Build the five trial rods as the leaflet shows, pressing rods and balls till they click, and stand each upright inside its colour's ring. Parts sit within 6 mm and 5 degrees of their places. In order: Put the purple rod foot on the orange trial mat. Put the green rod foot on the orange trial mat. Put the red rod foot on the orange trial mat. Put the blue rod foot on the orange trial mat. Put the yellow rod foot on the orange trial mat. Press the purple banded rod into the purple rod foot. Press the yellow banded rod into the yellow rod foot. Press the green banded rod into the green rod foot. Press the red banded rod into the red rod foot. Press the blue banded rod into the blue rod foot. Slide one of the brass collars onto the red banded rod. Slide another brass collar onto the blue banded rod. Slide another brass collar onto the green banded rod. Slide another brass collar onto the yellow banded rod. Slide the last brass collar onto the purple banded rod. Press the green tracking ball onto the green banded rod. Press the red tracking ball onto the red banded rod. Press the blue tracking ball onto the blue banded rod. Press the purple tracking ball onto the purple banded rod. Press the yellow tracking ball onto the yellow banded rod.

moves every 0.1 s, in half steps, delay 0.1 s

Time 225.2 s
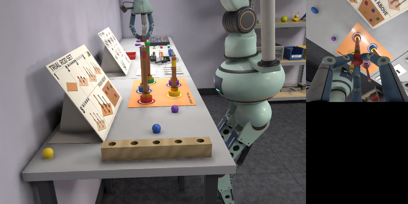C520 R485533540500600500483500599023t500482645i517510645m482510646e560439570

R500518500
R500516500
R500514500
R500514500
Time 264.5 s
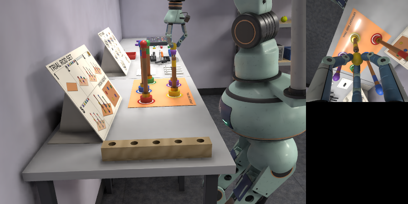C520 R519545558494600498400494500023t500481645i517510646m483510645e563433500

R503528497
R501522498
R500516500
R500512500
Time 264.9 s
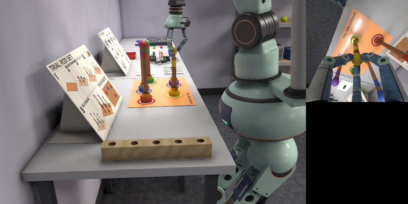C520 R520550557494600498400494500023t500481645i517510646m483510645e561434502

hold
R500502500
hold
hold
R500504500
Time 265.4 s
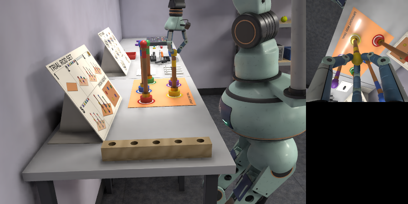C520 R520552557494600498400494500023t500481645i517510646m483510645e560434503

R500510500
R500512500
R500510500
R500514500
